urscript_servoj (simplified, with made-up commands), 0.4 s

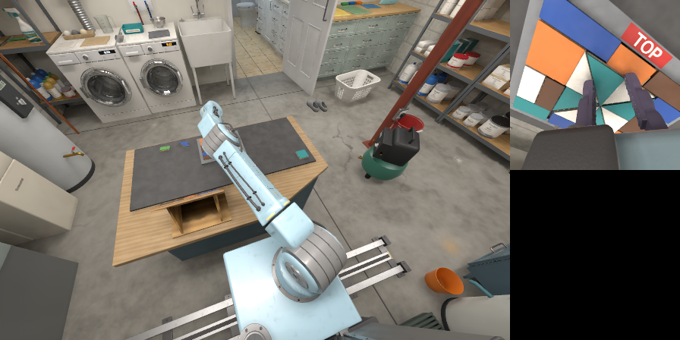R joints -22 79 -39 43 4 91 105, 723 85 41, -17 -16 -97, -70 71 0, 34. Torso joints 595. Base. Camera 10 161 744, 57 -19 -80, -32 -95 0
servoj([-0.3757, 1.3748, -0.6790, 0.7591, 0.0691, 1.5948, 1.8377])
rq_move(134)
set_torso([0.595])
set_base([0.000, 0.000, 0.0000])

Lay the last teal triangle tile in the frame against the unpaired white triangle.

rq_move(41)
